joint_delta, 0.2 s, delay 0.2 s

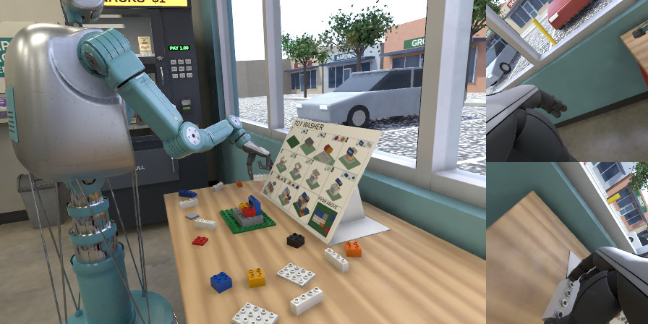R joints 34 12 -26 76 -17 -88 58, 545 -291 54, -14 -17 -98, 74 -67 1, 38, tips 15 11 124, 15 84 125, 6 44 67. L joints 18 -6 -27 137 -18 -115 15, 397 104 242, 0 0 -100, -100 0 0, 96, tips 15 12 123, 21 -106 124, 4 -106 125. Torso joints 319. Base. Camera -250 -1079 385, 65 72 -24, 73 -68 -7

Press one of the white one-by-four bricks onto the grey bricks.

R314658486810603536362485t501516499i501484498m500500497 L500500499500499500500500 B500500500
